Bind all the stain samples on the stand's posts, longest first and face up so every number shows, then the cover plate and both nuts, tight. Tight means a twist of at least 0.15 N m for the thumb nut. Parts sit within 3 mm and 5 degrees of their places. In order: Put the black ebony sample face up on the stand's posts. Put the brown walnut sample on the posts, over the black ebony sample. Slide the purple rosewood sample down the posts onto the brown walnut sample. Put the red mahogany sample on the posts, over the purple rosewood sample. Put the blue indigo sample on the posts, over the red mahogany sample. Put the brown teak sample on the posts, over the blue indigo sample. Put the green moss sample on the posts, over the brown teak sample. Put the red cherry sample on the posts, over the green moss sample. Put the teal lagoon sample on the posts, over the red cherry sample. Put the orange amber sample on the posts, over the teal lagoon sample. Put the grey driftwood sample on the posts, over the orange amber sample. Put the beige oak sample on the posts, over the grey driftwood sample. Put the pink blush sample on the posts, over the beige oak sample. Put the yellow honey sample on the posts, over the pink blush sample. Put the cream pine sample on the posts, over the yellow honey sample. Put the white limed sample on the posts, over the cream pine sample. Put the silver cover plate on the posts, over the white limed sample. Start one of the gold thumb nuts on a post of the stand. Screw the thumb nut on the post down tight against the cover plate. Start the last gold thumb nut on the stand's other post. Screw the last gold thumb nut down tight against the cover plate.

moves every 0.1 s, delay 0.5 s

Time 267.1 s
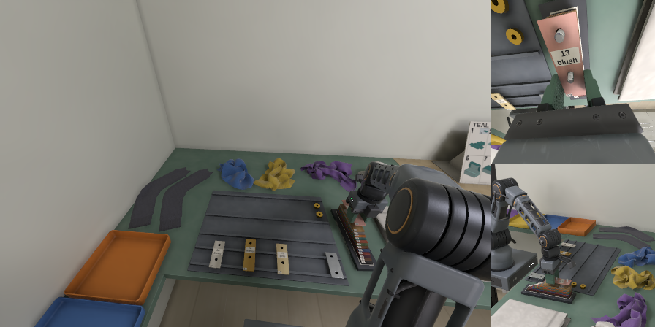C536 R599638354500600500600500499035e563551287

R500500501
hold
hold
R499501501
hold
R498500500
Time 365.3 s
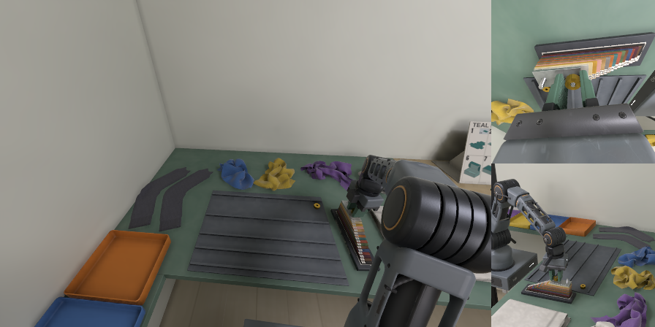C536 R599635359500600500496500400023e563552289

R500500500500553500500
R500500500500544500500
R500500500500533500500
R500500500500518500500
R500500500500506500500
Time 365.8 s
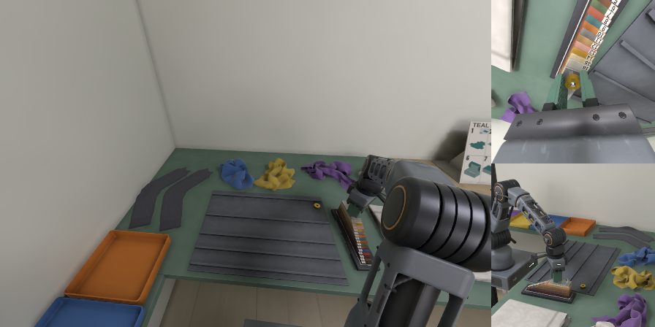C536 R599635359500600500413500451023e563552290

hold
hold
R500500500500500500508
hold
hold
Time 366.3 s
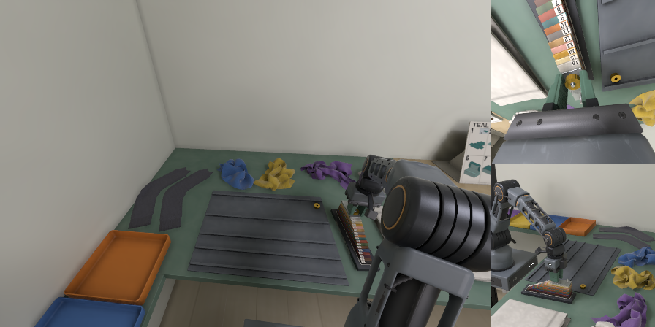C536 R599635359500600500402500519023e563552290

hold
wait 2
R500500500501494500500
R500500500500483500500
R500500500500468500500
R500500500500455500500
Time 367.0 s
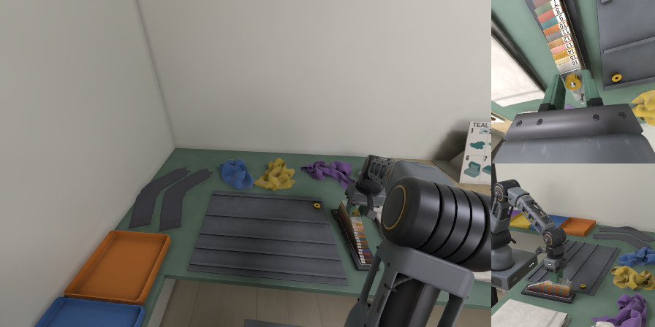C536 R599635359500600500402500519031e563552290

R500500499500448500500
R500500499500445500500
R500500500500445500500
R500500500500444500500
R500500500500444500500
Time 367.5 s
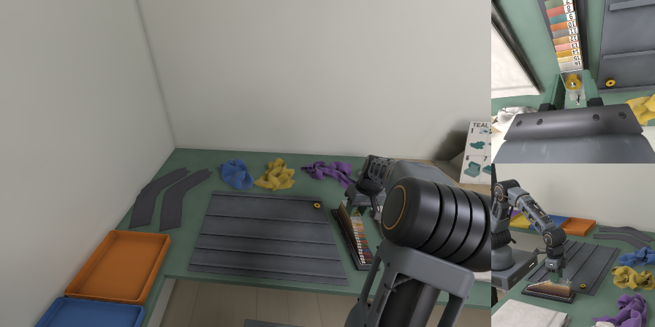C536 R599635359500600500400500495031e563552290

R500500501500445500500
R500500501500445500500
R500500500500445500500
R500499499500445500500
R500499499500445500500
